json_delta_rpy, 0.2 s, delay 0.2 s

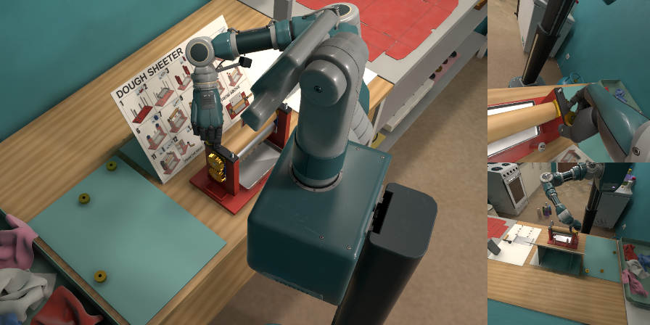R 375 -295 190, -3 0 -100, -49 87 2, 23, tips 15 21 125, 15 74 125, 6 43 73, -10 40 65, -21 39 59. Base. Camera -39 460 1220, 25 -55 -80, -91 -41 0

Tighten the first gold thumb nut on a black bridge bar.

{"arm": {"position": {"x": 0.4, "y": 2.2, "z": 0.3}, "rotation": {"roll": 0.1, "pitch": 0.0, "yaw": 9.6}, "grip": 0.23}}
